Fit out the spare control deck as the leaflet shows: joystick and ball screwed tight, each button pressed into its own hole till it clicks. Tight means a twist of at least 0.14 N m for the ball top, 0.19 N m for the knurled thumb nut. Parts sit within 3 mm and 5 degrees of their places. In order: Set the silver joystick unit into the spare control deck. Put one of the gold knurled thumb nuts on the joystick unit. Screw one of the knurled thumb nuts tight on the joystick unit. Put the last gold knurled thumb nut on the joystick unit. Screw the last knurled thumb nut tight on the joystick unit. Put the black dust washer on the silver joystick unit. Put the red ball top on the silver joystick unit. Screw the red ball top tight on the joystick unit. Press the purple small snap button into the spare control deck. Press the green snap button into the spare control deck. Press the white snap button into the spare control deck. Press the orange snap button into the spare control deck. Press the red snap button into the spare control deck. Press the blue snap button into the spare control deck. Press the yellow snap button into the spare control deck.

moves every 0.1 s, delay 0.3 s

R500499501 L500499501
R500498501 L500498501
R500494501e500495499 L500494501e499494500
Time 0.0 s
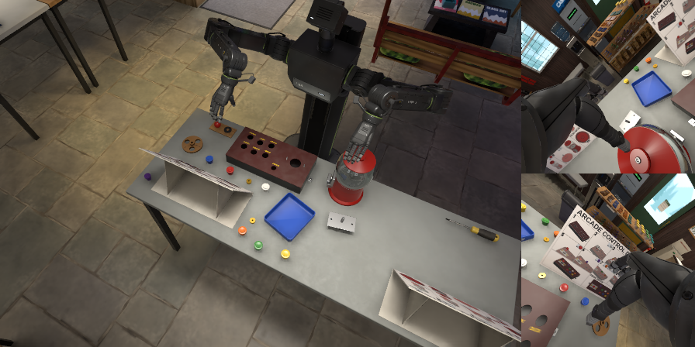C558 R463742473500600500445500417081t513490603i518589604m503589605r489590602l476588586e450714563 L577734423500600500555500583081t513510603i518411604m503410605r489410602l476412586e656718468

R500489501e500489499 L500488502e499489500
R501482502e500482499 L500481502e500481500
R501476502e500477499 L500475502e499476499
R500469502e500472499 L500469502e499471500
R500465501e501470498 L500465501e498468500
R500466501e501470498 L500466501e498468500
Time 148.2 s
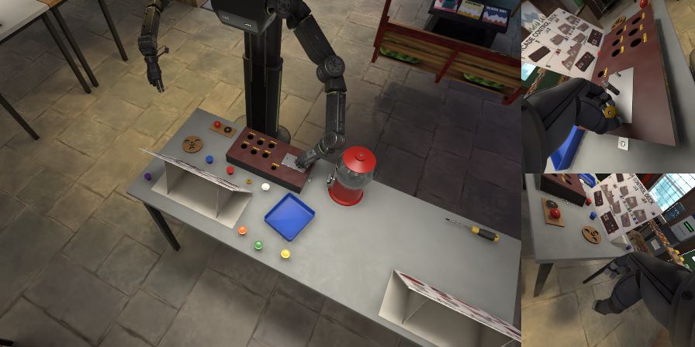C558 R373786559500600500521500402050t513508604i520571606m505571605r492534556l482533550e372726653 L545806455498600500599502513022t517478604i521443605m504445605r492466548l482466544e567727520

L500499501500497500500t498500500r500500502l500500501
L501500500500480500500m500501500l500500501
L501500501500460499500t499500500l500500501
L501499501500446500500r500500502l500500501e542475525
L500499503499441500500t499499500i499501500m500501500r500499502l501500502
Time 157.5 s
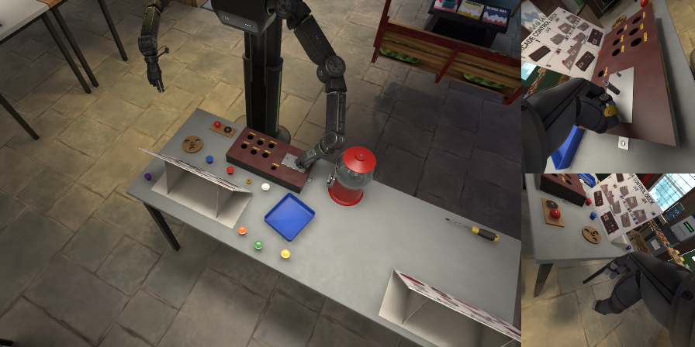C558 R374786559500600500521500402050t513508604i520571606m505571605r492534556l482533550e372726653 L546806455498600500599502513015t517475604i521446605m504448604r492466549l482466544e568728520

Lt501501500i500499500m501500500
Lt501501500i500498500m500499500
Lt500501499i500497499m500498499
L500499501t500501499i500497500m500498499
Lt498505500i500494500m500494500r500500501l500500501
Lt497505500i499495500m501494500r499500502
Lt496504500i499497500m501496501r499499504l500501504
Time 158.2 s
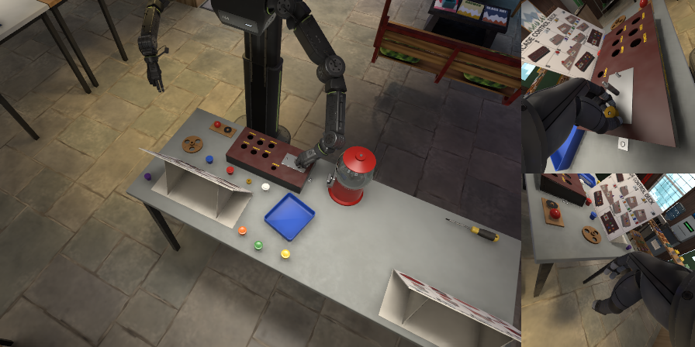C558 R373786559500600500521500402050t513508604i520571606m505571605r492534556l482533550e372726653 L545806455498600500599502513020t518478604i521445605m504445605r493467549l482466544e568728520

Lr499500503
L501499501500492500500t498500500r500500502
L501499501500474500500r500500502l500500501e525490516
L501499501500456500500l500500501
L501499502500444500500r500500502l500500501
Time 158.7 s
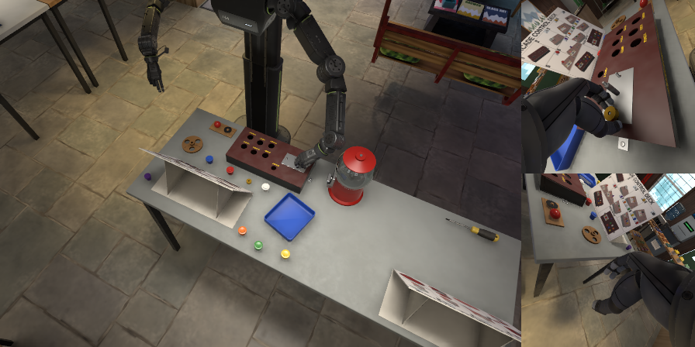C558 R373786559500600500521500402050t513508604i520571606m505571605r492534556l482533550e372726653 L545806455498600500599502513031t514483604i520439605m505439605r492466552l482467547e568728520

L500498503499443501500t499498500i500502500m501503500l500500502
L498498503499459502500t499496500i500504500m501505500
L497498502498479503500i500504500m500505500
L497499501499496502500t500497500i500504500m500505500
L499500501500505501500t500497500i500504500m500505500
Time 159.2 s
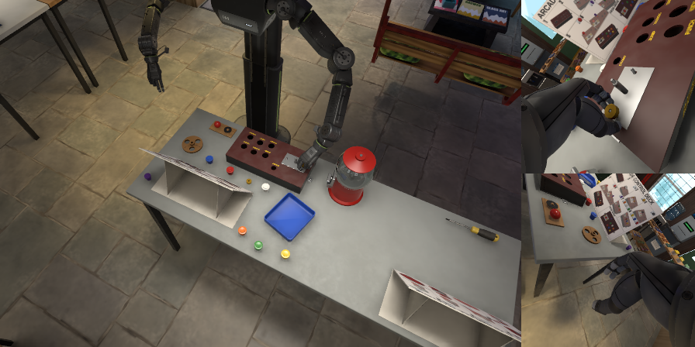C558 R374786559500600500521500402050t513508604i520571606m505571605r492534556l482533550e372726653 L546806455501600500580499560030t513482604i520439605m505439605r492467555l482467549e579721527

L500499501500514500500t500497500i500504500m500501500
L500499502500521500500t500502500i500504500m500499500
L500499502500526500500t501500500i500501500m500501499
L500499502500529500500t501488497i499505498m500508497r500499499l501500499
L501499501500530500500t502476492i498511496m499513495r500500498l501500498
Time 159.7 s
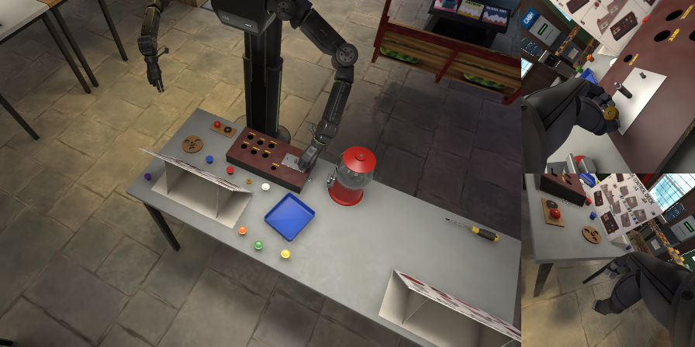C558 R373786559500600500521500402050t513508604i520571606m505571605r492534556l482533550e372726653 L545806455499600499572502569021t512479604i520445605m505445606r492467555l482467550e581719528

L501499501500530501500t503469487i497515494m499516493r500500497
L500499501500530501500l501500498
L500499501500529500500i498516494m500516493r500500498l501500498
L499499502500522500500t500472488m500515493r500500498
Lt498472488r500500498l500500498
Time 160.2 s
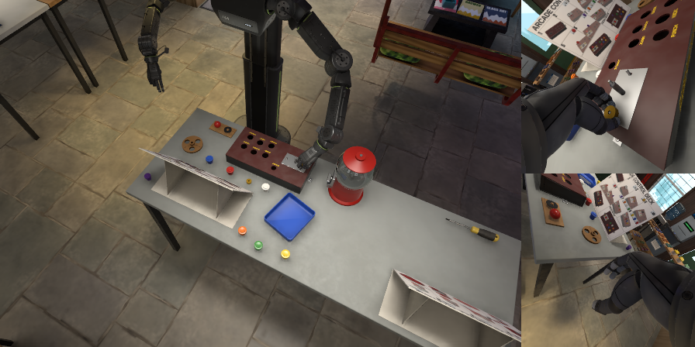C558 R373786559500600500521500402050t513508604i520571606m505571605r492534556l482533550e372726653 L546806455499600500592501539016t514476604i520446605m505447605r492466553l482467549e575726525

hold
L500498503t495471487m499513494r500500498l500500498
hold
hold
Lt497478491i498512496m501510495r500499499
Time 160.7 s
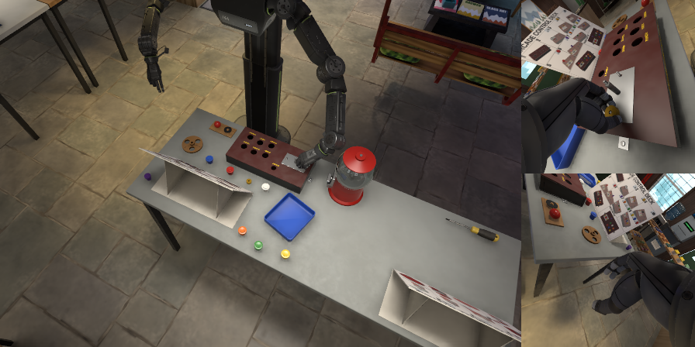C558 R373786558500600500521500402050t513508604i520571606m505571605r492534556l482533550e372726653 L545806454498600500599502513015t518476604i521447605m505448605r492467550l483467546e568728520

Lt499493498i499503499m501504498r500499500
Lt501501500i499499500m501500500r500500501
Lt501502500i499498500m500499500
Lt500502500i500498500m500499500
Lt500502500i500498500m500498500
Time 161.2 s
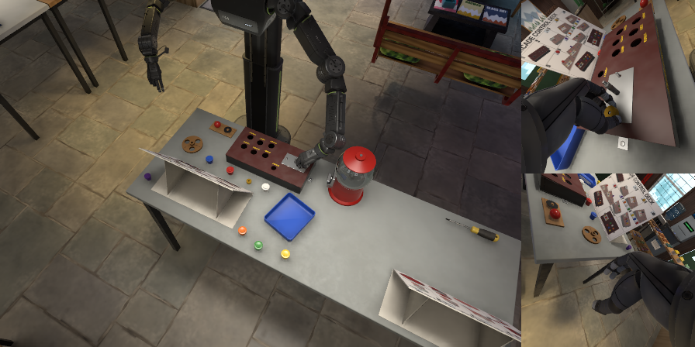C558 R374786559500600500521500402050t513508604i520571606m505571605r492534556l482533550e372726653 L546806455498600500599502513016t518476604i521447605m503447605r492466549l482467545e568728520

Lt500504500i500496500m500497499
Li500497500m500497499
Lt500502500
Lt497500500m501498500r500500502l500500502
Lt495498500i499502500m502500501r499500506l500500506
L500500501500498500500t495497500i499501500m502500500r499500505l500500505
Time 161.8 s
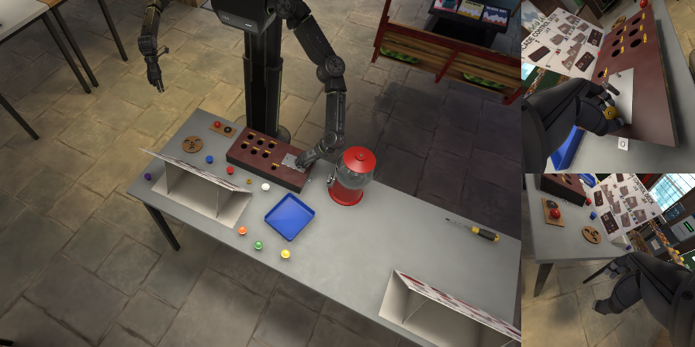C558 R373786559500600500521500402050t513508604i520571606m505571605r492534556l482533550e372726653 L545806455498600500599502513026t518481604i521441605m503443604r492467550l483467545e568728520

L500500501500492500500t498495500i499502500m501501500r500500502l500500501e508495504
L501500501499475500500t499497500i499500500r500499500l500500501
L501499501499457500500t499501500i500499500m500499500
L500499502500447500500t499503500i500497500m500498500r500500501
L500498502500445500500
L499499502499449501500e521464501
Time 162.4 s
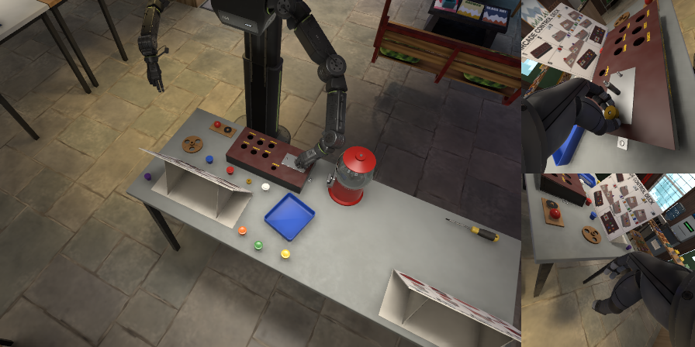C558 R373786559500600500521500402050t513508604i520571606m505571605r492534556l482533550e372726653 L546806455499600500598501521023t513478604i520443605m505443605r492466554l482467549e570727521

L498499502498458501500
L498499502498467502500
L498499503499473503500i500499501m500500501
L498499503499475503500i500499501
L499499502499476502500
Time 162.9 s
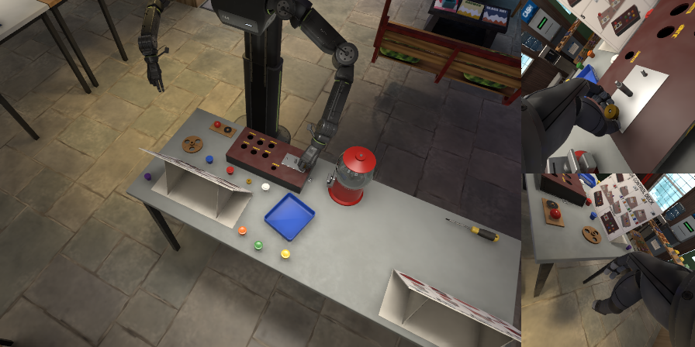C558 R373786559500600500521500402050t513508604i520571606m505571605r492534556l482533550e372726653 L546806455502600500564499577027t512481604i520441605m505441605r492466555l482467550e581716526

L500499501499472501500e503520516
L501499499500459500500
L502499498499445500500
L503499498499435499500
L504499499498436499500t500496501i500505500m500504500
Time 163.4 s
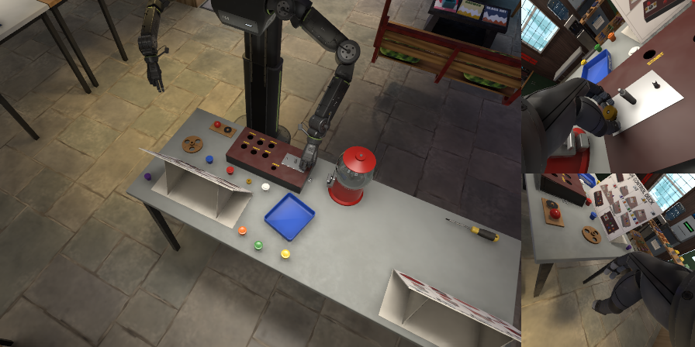C558 R374786559500600500521500402050t513508604i520571606m505571605r492534556l482533550e372726653 L545806456499600499535501594028t512481604i520440606m505441606r492466555l482467550e583715528

hold
L502499501499483499500t500495500i500507500m500506500
L502500501500517499500t501498499i500502499m500501499
L501500502500543499500t501492498i500504499m500503499r500500499l500500499
L501500502501560500500t501487496i499506498m500505497r500500497l500500498
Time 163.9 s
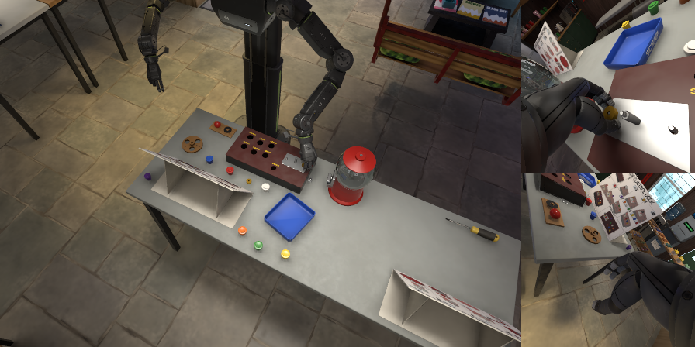C558 R373786559500600500521500402050t513508604i520571606m505571605r492534556l482533550e372726653 L545806455500600499465501594023t512479605i520444606m505443606r492466555l482467550e578730533

L501500503500563500500t500485496i499507498m500507497l501500498
L503499501499552501500t499488496m500508497l501500498
L503499501499538501500t497488497i499507498m500510497r500500498l501500498
L505499500499528501500t496490497m500508498r500500498
L505498499499523500500i499504499m500509497r500500498l500500498
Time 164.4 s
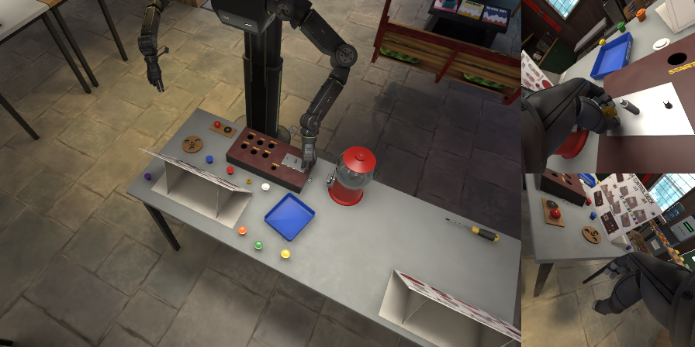C558 R373786559500600500521500402050t513508604i520571606m505571605r492534556l482533550e372726653 L544806455500600500511500599016t515474604i520447605m505444605r492466553l482467548e582722531

L506499499499521500500t494490497m500507498r500500498l500500498
L505499498499521500500t492490497m500509497r500500498
L504499498499529500500
L503499498499541500500t491489496r500499498l500499499
L503499499499553501500
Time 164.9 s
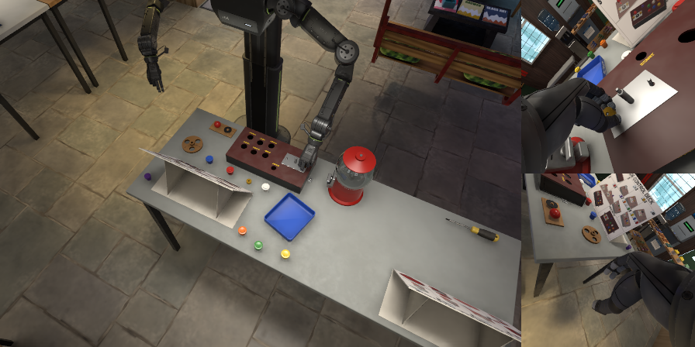C558 R373786559500600500521500402050t513508604i520571606m505571605r492534556l482533550e372726653 L544806455499600499551501586014t518473604i519449605m505445605r492467550l482467546e582713525

L502499499499562502500
L501499500500559503500t492487495i499508497m501507497r499499499l500499499
L500499501500543503500
L499499503t500489497i499512497m500505498
Lt504491498i499512497r500499499l500499499
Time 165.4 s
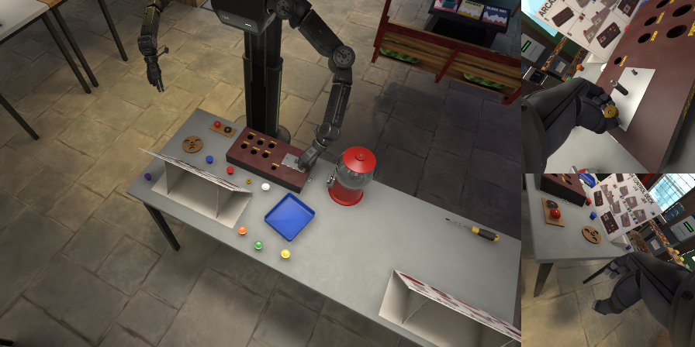C558 R373786559500600500521500402050t513508604i520571606m505571605r492534556l482533550e372726653 L546806455501600499587500549018t513475604i520444606m505446605r492466548l482466544e577722525

L500498505500504500500t507492499m500502499
hold
Lt508491498r500499500
L500499504500500500500t505494499i499507498m500502499
L500499505500497500500t501499500i500501500m500501500r500501500
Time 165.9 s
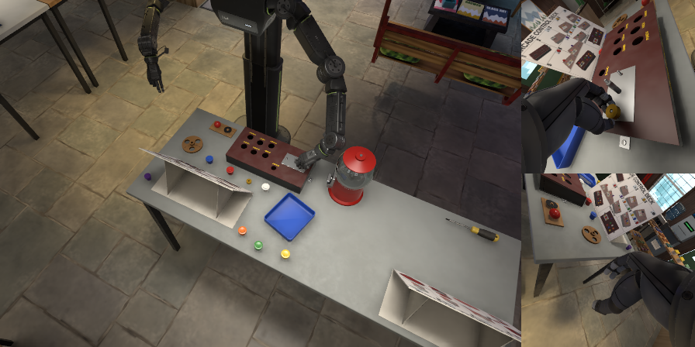C558 R373786558500600500521500402050t513508604i520571606m505571605r492534556l482533550e372726653 L546806454498600499599502513013t505473603i521445606m505449604r491465547l482465543e568727519

L500499505500488500500t500501500i500499500m500499500r500501500
L500499505500469500500t500501500i500499500
L500499504500453500500t501502500i500498500m500498500
L500499504500447501500t501502500i500498500m500498500e536474520
L500499502500447501500t503505500i499495500m500497500r500500501l500500501
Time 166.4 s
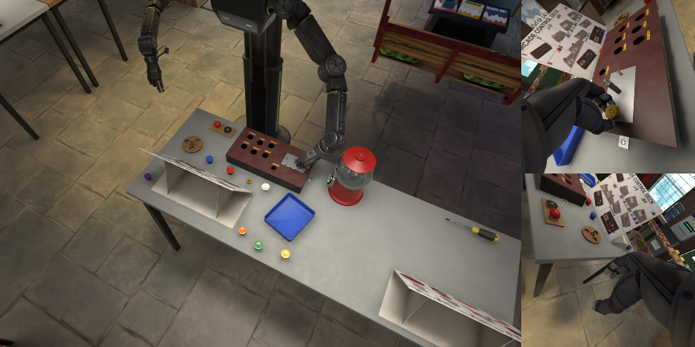C558 R373786558500600500521500402050t513508604i520571606m505571605r492534556l482533550e372726653 L546806454499600499598501519016t504474603i521444606m505447604r492465547l482465543e569727520

L499500501499452501500t505505501m500497500r500501503l501502503
L499500501499460502500t505504501m500497500r500501506l500501503
L498499502499469502500t504502501i499498500l501502505
L498499503499475503500t503501500m500499500
L498499502499477502500r500500502l500500502
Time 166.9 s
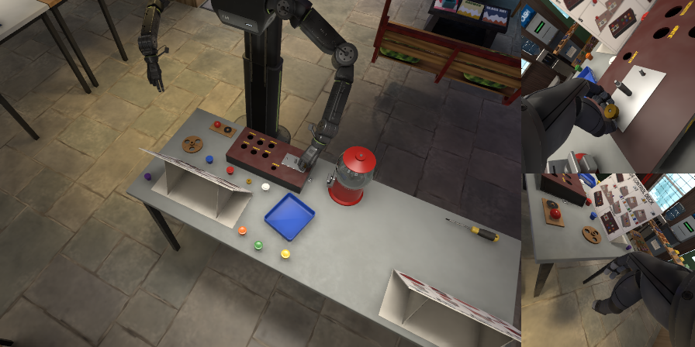C558 R373786559500600500521500402050t513508604i520571606m505571605r492534556l482533550e372726653 L546806455502600500567499575025t508479604i520441605m505442605r492466549l482466544e580718526

L499499501499477502500t502501500r500500502l500500502
L499499500499474501500
L500499500499461500500t502501501r500500502e500531520
L500499499499447500500i501501500r500500501
L502499499499436499500t501499500
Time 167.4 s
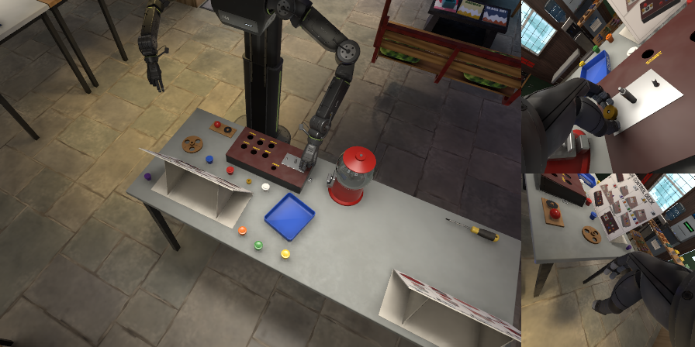C558 R374786559500600500521500402050t513508604i520571606m505571605r492534556l482533550e372726653 L545806455499600499538501593028t512481604i519439605m505440605r492466554l482467549e582714526

L503499499498435499500t501493499i500503500m500503500r500500499l500500499
L503499500498454499500t501488497i499506499m500506499r500500497l500500498
L502498501498480499500t501490498i499505499m500505499l501500498
L501499501499514499500t501488496i499506498m500506498l501500498
L501499501500541500500t501488497i500504499r500500498l501500498
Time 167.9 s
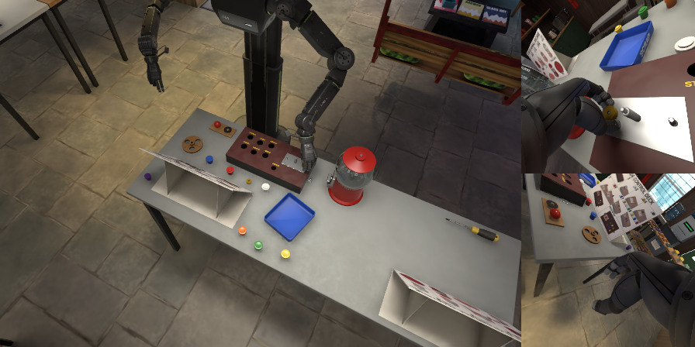C558 R373786559500600500521500402050t513508604i520571606m505571605r492534556l482533550e372726653 L545806455500600500471500596024t513478604i520441605m505441605r492466555l482467549e579727533

L500500501500559500500t501487497i500505499r500500498
L500499502500564501500r500500498l500500498
L501499501499554501500t498488497m500505499r500500498l500500498
L502498500499541501500t497491497m500508498r500500498
L504498499499530501500t496491497i499504499m500510497r500500498l500499498
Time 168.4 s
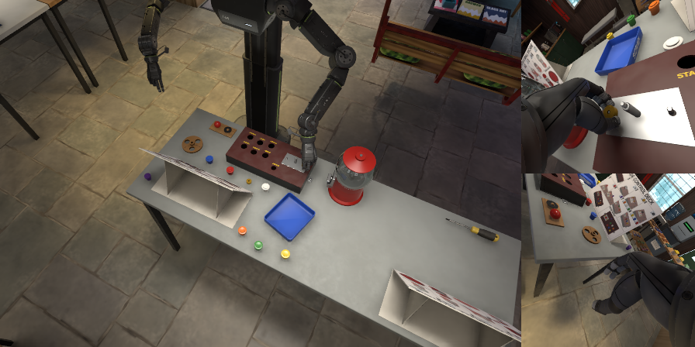C558 R374786559500600500521500402050t513508604i520571606m505571605r492534556l482533550e372726653 L545806455500600499500501600017t515474604i520445605m505444604r492466551l483467546e581726533

L505498499499524500500
L505498499498522500500
L504498499498522500500t493490497i500501500m500508498r500499499l500499499
L503498498499530500500
L502498499499542500500t492490496i500503499
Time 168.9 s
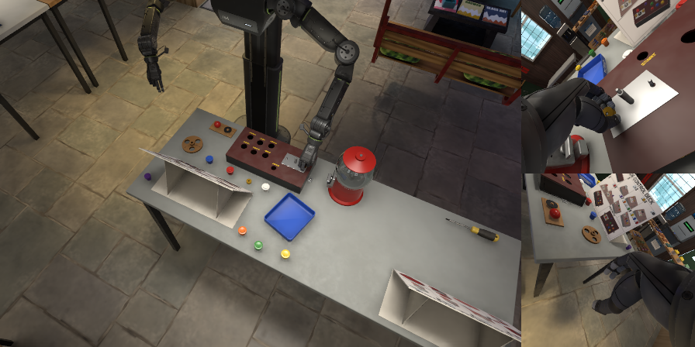C558 R373786559500600500521500402050t513508604i520571606m505571605r492534556l482533550e372726653 L544806456499600500549500587014t518473603i519448604m505444605r492466549l482466544e582714526

L502498499499554501500
L501499499499563502500t490489496m501507497r499499499
L500499500500558503500
L499498501500541503500
L498498503t501490497i499509498m500505498r500499500
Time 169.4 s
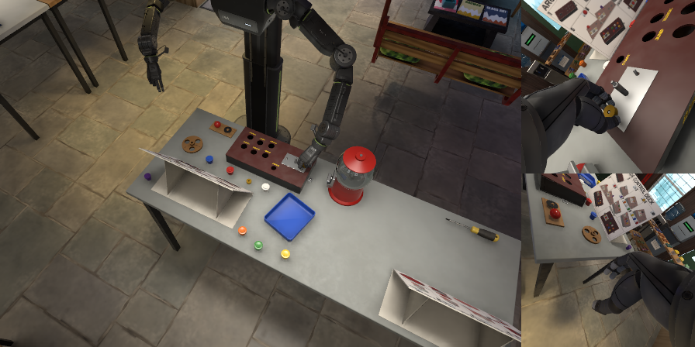C558 R373786559500600500521500402050t513508604i520571606m505571605r492534556l482533550e372726653 L546806455501600500584499555018t515475604i520444605m504445605r492465548l482465543e579720526

L498498504500510501500
Lt504490498
hold
Lt505489497
hold
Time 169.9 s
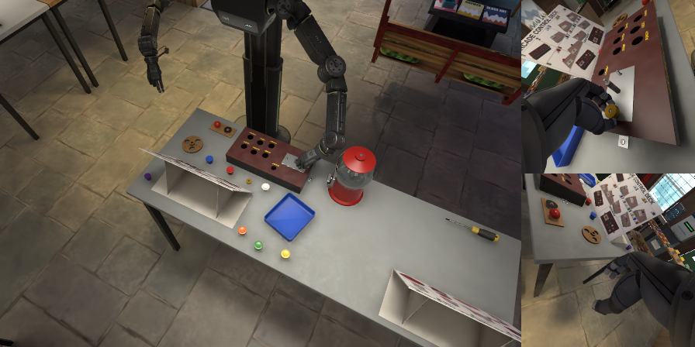C558 R374786558500600500521500402050t513508604i520571606m505571605r492534556l482533550e372726653 L546806454498600500599502514016t508474603i520444605m505447604r491464547l482465543e568727520

L499498503500499500500t503493498i499504499m500502499
L499498504500497501500t500499500i500501500m500501500
L499498503500486500500t499501500i500499500m500499500
L500499503500468500500t500502500i500498500m500498500
L500499503500453500500t501502500i500497500m500498500
L500498502499447501500t501502500i500497500m500497500
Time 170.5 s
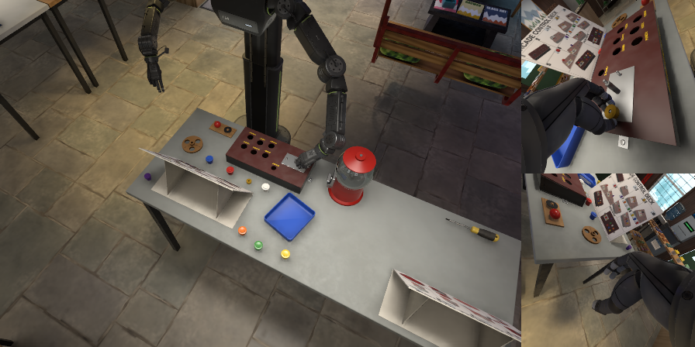C558 R374786558500600500521500402050t513508604i520571606m505571605r492534556l482533550e372726653 L546806454499600500599501515018t507475604i520444605m504446604r491464547l482465543e568727520

L499498501499448501500t500502500i500497500e527468509
L499499501499453501500
L499499501499461502500
L498499503498469502500m500501500
L497499503499474503500
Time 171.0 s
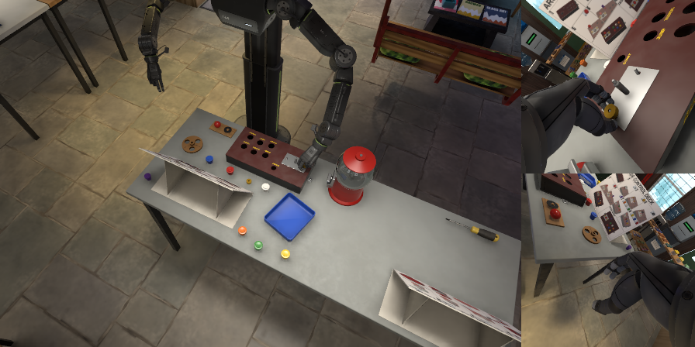C558 R374786559500600500521500402050t513508604i520571606m505571605r492534556l482533550e372726653 L546806455501600500574499567024t508478604i520440605m504442605r491464547l482465543e579721527

L497499502499476502500e504506509
L499499501499476502500
L499499500499470501500
L501499500499456500500t501500500i500501500
L501499499499443499500i500502500
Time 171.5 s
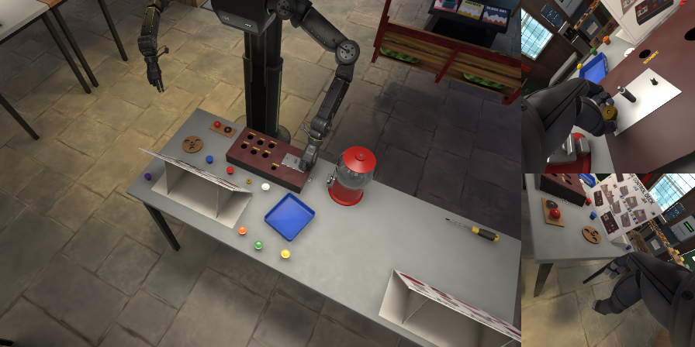C558 R373786559500600500521500402050t513508604i520571606m505571605r492534556l482533550e372726653 L545806455500600500542500591025t507478604i520440605m504443605r491464547l482465543e582713526

L503498499498433499500m500501499
L504498500498440499500t505498501i499503500m501499500r500502508l500502507
Lt505500501
L502499501499491499500t504496500m501502500
L501499501499523499500t502489497i500504499m500506499r500500499l501499500
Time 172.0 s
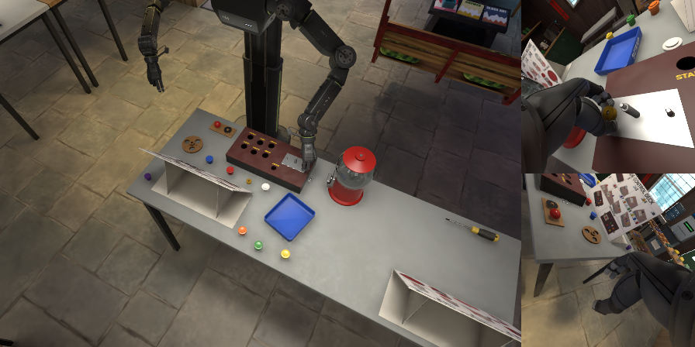C558 R373786559500600500521500402050t513508604i520571606m505571605r492534556l482533550e372726653 L544806455500600500481500598024t508478604i520442605m504442604r491464547l482465543e581725532

L501500501500547499500t502485496i499506499m500508498l501499498
L500500502501562500500
L500500501500562501500t500487496i499505499r500500498l500500498
L502499500499550501500i500507498m500507498r500500498l500500498
L503499500498537501500t497490497i500506499r500500498
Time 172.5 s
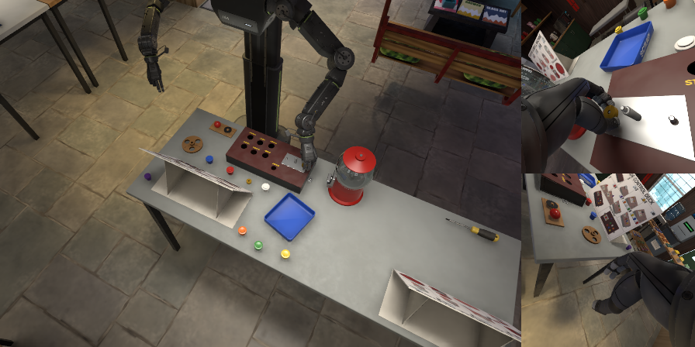C558 R373786559500600500521500402050t513508604i520571606m505571605r492534556l482533550e372726653 L545806455501600499487501599018t514475604i519444605m505444604r492466553l482466548e580728533

L504498499499528500500t496490497i500503499r500500498l500500498
L505498499499524500500
L505498498499523500500t494490497r500499498l500499498
L504499498499526500500e497513504
L503499498499537500500t493490496r500499498e492528507
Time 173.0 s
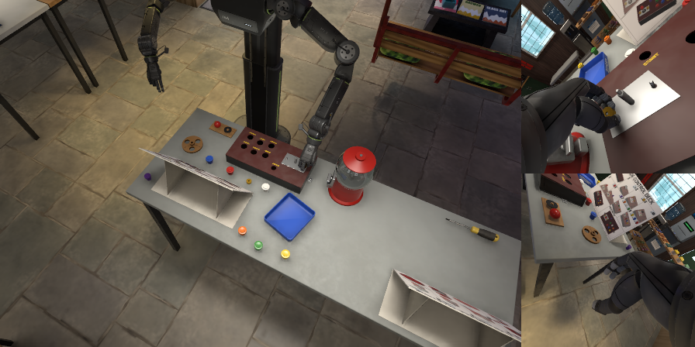C558 R373786559500600500521500402050t513508604i520571606m505571605r492534556l482533550e372726653 L544806456500600500546500589015t517473604i519448604m505444605r492466550l482466545e582715527

L502498499499548501500
L502498499499559502500t491489496r500499499l500499499
L501499499500563503500
L499498501500551503500
Lt500490497i499509498m500505498
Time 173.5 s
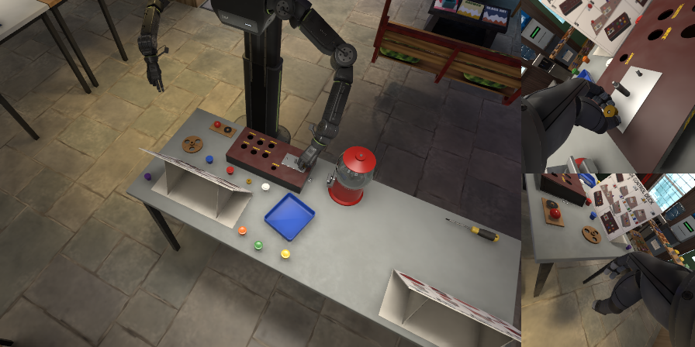C558 R373786559500600500521500402050t513508604i520571606m505571605r492534556l482533550e372726653 L546806455501600500579499561018t515475604i520444605m505444605r492465547l482465543e580719527

L498498504500515502500t504492498i499510498
Li499509498
Li499508498
Lt504490498
hold
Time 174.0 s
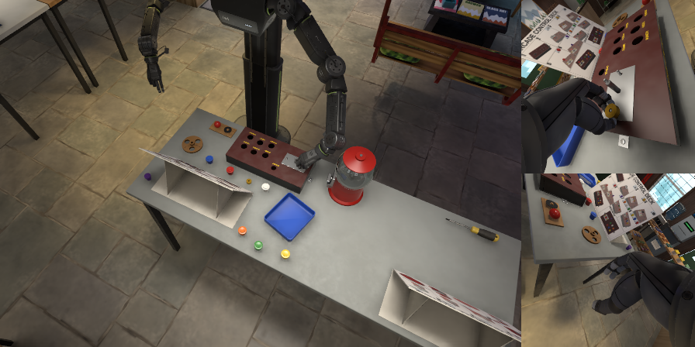C558 R374786558500600500521500402050t513508604i520571606m505571605r492534556l482533550e372726653 L546806454498600500599502514016t509474603i520444605m505447604r492464547l482464543e568728520

Lt503491498i499506498m500502499
Lt501497499i500502500m500501500
Lt500500499i500499500m500499500
Lt500501500i500499500m500499500
Lt500501500i500498500m500498500
Lt501502500i500497500m500498500
Lt501503500i500496500m500497500
Lt501503500i500498500
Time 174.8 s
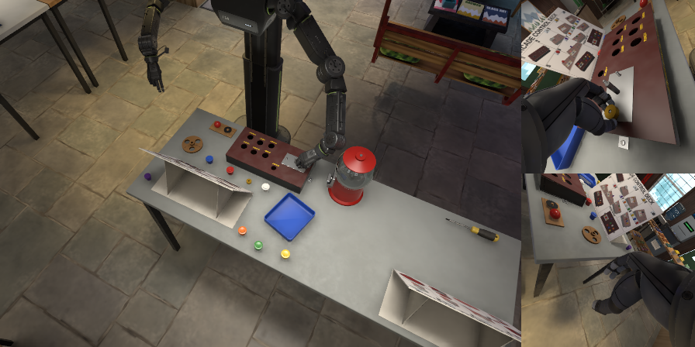C558 R374786559500600500521500402050t513508604i520571606m505571605r492534556l482533550e372726653 L546806455498600500599502512020t508476603i520443605m505445605r492464547l482464543e567728520

Lr500500501l500500501
Lt502503500m500498500r500500503l500502502
L500499501500498500500t503502501r500501503l501502505
L500499501500481500500t503502501r500502505l500501503
L501500501500462499500r500501504l501502503e534485522
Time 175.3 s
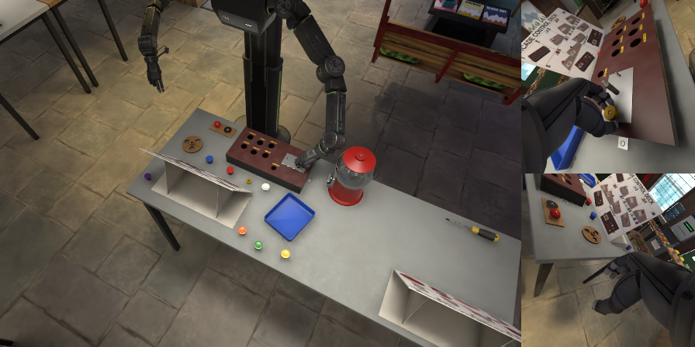C558 R373786559500600500521500402050t513508604i520571606m505571605r492534556l482533550e372726653 L546806455498600500599502513027t509480604i520439605m505441605r492464548l481465543e567728520

L501500502500446500500r500501504l501501502
L500499502499440500500t501499500i500501500r500500503l501501503
L499499503499452502500t501495500i500504500m501504500
L498498503499473503500i500504500
L498498502499491503500t500495500i500504500
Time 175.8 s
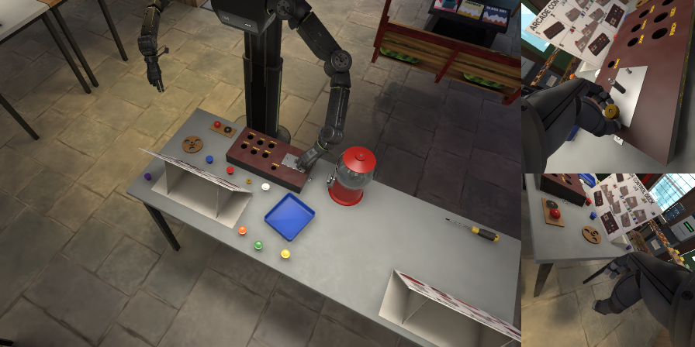C558 R374786559500600500521500402050t513508604i520571606m505571605r492534556l482533550e372726653 L546806454500600500588500548030t512482604i520439605m505440605r492466554l482468548e575725525

L499498502499502501500t500496500i500505500m500504500
L500499502499511500500t500501500m500504501
L500499502500519500500i499500500m500504501
L500500502500525500500t501490498i499504499m499503499
L500500502500528500500t502478493i498510497m499508496r500500498l500500498
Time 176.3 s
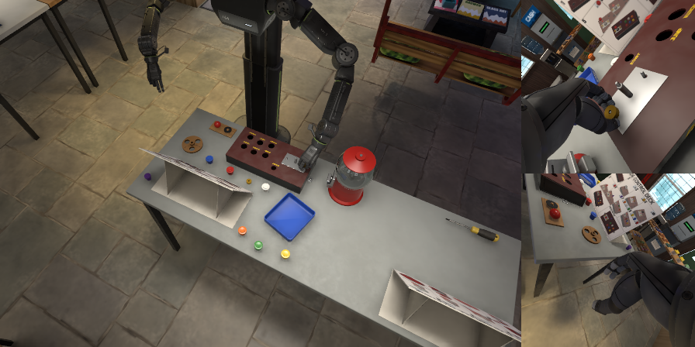C558 R373786558500600500521500402050t513508604i520571606m505571605r492534556l482533550e372726653 L546806455499600499570502571021t512478605i520445605m506444605r492466555l483468550e581719528

L500500502500530500500t503468486i498516494m499514492
L500499502500530500500t503473489m500513494r500500497
L500499501500531500500t503473488i498517494m500513494l501500498
L499499501500530500500t502473488r500500498
L499499502500524500500t500472487r500500498l501500498
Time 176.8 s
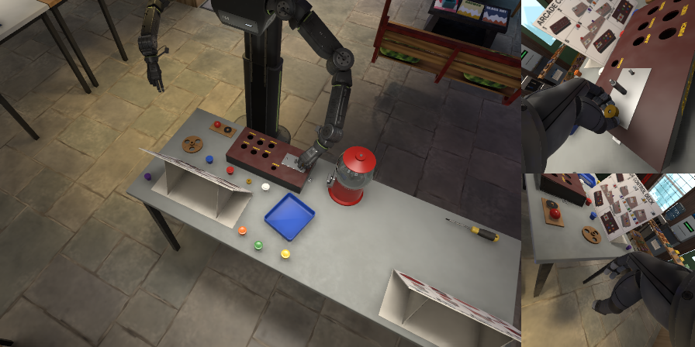C558 R374786559500600500521500402050t513508604i520571606m505571605r492534556l482533550e372726653 L546806455499600499589502545017t513475604i520445605m504446605r492466554l482468548e577724527

L499498502500515500500t498472487i498517494r500500498l500500498
hold
L499498503500503500500t496472487r500500498l500500498
hold
hold
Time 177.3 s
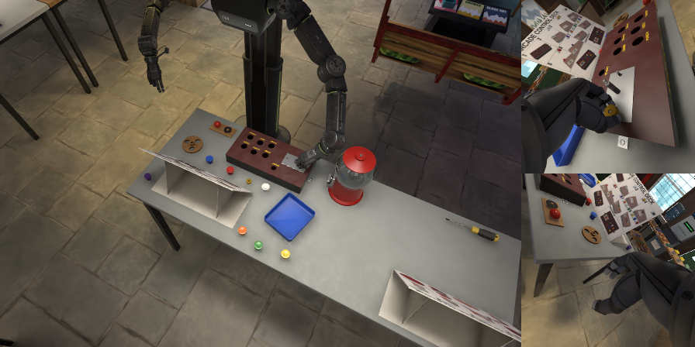C558 R374786558500600500521500402050t513508604i520571606m505571605r492534556l482533550e372726653 L546806455498600500599502514015t517474604i520445605m504447604r492466551l483468546e568728521

Lt498475489i497515494m500510495r500500499l500499500
Lt497488496i499507498m500505498
Lt500501500i501500500m501500500r500500501l500500501
L500499502i501499500m501499500r500500501l500501500
Lt500501500i500498500m500498500
Lt500501500i500497500m500498500
Lt500503500i500496500m500497500
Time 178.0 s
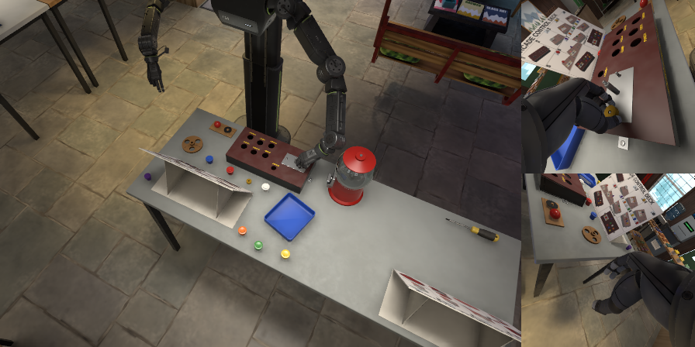C558 R374786558500600500521500402050t513508604i520571606m505571605r492534556l482533550e372726653 L546806455498600500599502513018t517476604i521445605m504446605r492466549l482467545e568728520

Lt498506500i500496500m501494500r500500502l500500502
Lt497505500
Lt496503500m501498500r499499504l500499504
Li499499500r499500503
L500499500500485500500r500500503e514493508
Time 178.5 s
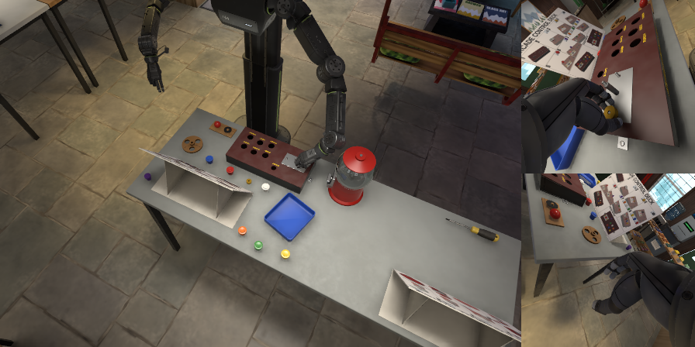C558 R373786559500600500521500402050t513508604i520571606m505571605r492534556l482533550e372726653 L546806455498600500599502513028t516481604i521440605m504440605r492466551l482468545e568728520

L500499500500466500500r500500502l500500501
L500499501500449500500l500500502
L500499503500442500500
L499499503499449501500t499495500i500505500m500504500
L498498503
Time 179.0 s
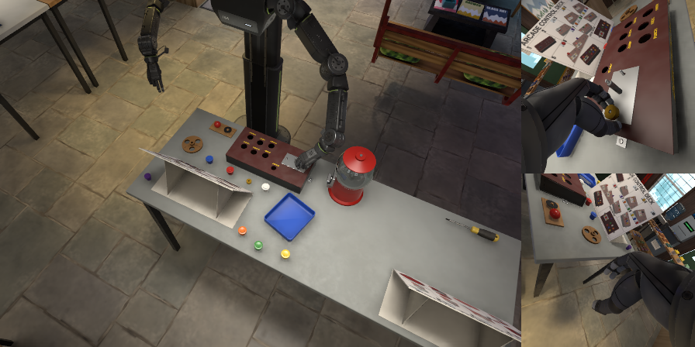C558 R373786558500600500521500402050t513508604i520571606m505571605r492534556l482533550e372726653 L546806454499600500595501531031t513482604i520439605m505439605r492466555l482467549e571727522

L497498502498487502500i500505500m500504500
L498499501499500502500t500496500i500505500m500504500
L499499501500509501500t500496500i500505500m500504500
L500499501500517501500t500501500i500505500m500504500
L501499501500523500500t501494498i500503499m500501499
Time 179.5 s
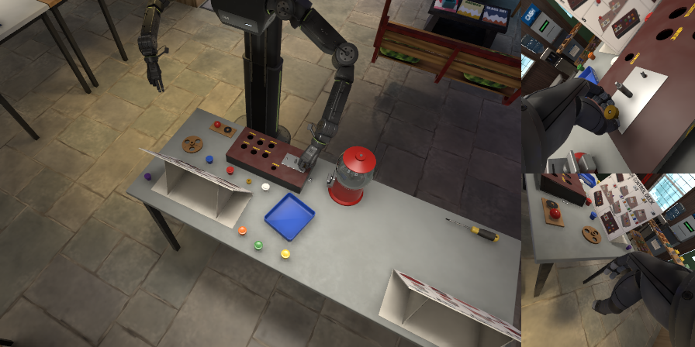C558 R373786559500600500521500402050t513508604i520571606m505571605r492534556l482533550e372726653 L545806455499600499569501573022t512478604i520444605m505443605r492466555l482467550e581718528

L500500501500527500500t502482494i499508497m500507497r500500498l501500498
L500499501500529500500t503471488i498514494m500512494
L500499502500530500500t502469487i497517494m500514494r500500497
L500499502500531500500i497517494l501500498
L499499502500531500500r500500498
